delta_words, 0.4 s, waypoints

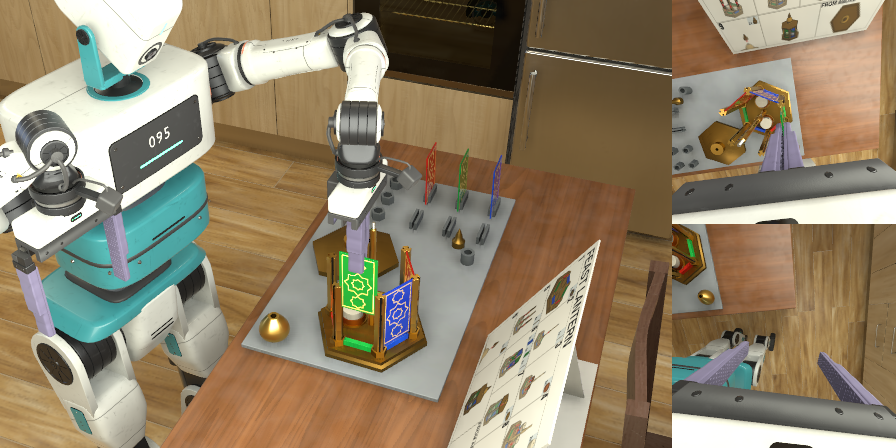R -360 829 917, 0 100 0, -57 0 -82, 128. L 27 900 1073, 0 100 0, -38 0 -92, 2. Base. Camera 1997, -1 61 79, 100 1 0

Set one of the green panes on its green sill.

R right 0 L down 11 open 1 B500500500
